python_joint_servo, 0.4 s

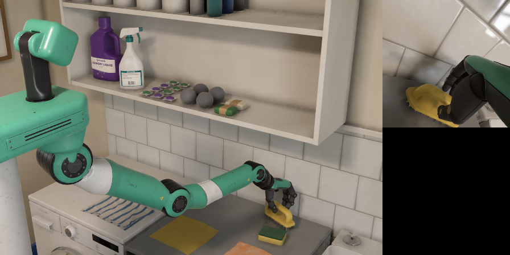R joints 16 48 44 -7 -46 9, 915 -243 82, 16 -7 -99, 91 -38 17, 34, tips 21 29 153, 30 84 154, 6 83 154. Camera -658 -972 1124, 74 55 -38, 59 -81 -1
arm.servo_j([0.286, 0.840, 0.769, -0.119, -0.797, 0.160])
arm.gripper.move(0.034)
arm.move_thumb(0.021, 0.029, 0.153)
arm.move_index(0.030, 0.084, 0.154)
arm.move_middle(0.006, 0.083, 0.154)

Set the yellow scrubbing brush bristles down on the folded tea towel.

arm.gripper.move(0.021)
arm.move_thumb(0.021, 0.036, 0.153)
arm.move_index(0.030, 0.078, 0.154)
arm.move_middle(0.006, 0.075, 0.154)
